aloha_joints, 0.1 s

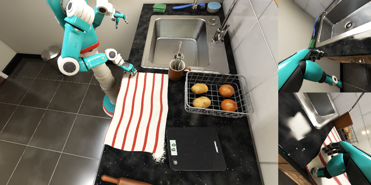R joints -53 13 16 135 -13 -58 54, 124 -285 10, -4 -9 -100, 71 -70 4, 44, tips 9 2 82, 14 56 83, 3 57 82, -8 57 80, -18 55 73. L joints 18 -3 -53 128 -21 -115 42, 253 -24 129, 0 0 -100, -100 0 0, 63, tips 10 8 81, 14 -69 82, 3 -70 83, -8 -70 80, -19 -69 68. Torso joints 448. Camera -58 -731 625, 21 43 -88, 81 -58 -9
[0.310, -0.044, -0.933, 2.241, -0.368, -2.013, 0.727, 1.00, 0.010, 0.008, 0.081, 0.014, -0.069, 0.082, 0.003, -0.070, 0.083, -0.008, -0.070, 0.080, -0.019, -0.069, 0.068, -0.927, 0.234, 0.283, 2.350, -0.234, -1.015, 0.941, 0.70, 0.009, 0.002, 0.082, 0.014, 0.056, 0.083, 0.003, 0.057, 0.082, -0.008, 0.057, 0.080, -0.018, 0.055, 0.073, 0.448]

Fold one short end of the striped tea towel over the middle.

[0.310, -0.045, -0.933, 2.241, -0.368, -2.013, 0.727, 1.00, 0.010, 0.008, 0.081, 0.014, -0.069, 0.082, 0.003, -0.070, 0.083, -0.008, -0.070, 0.080, -0.019, -0.069, 0.068, -0.914, 0.242, 0.287, 2.335, -0.229, -1.010, 0.941, 0.53, 0.010, 0.009, 0.082, 0.014, 0.051, 0.083, 0.003, 0.052, 0.082, -0.008, 0.052, 0.080, -0.018, 0.055, 0.072, 0.448]
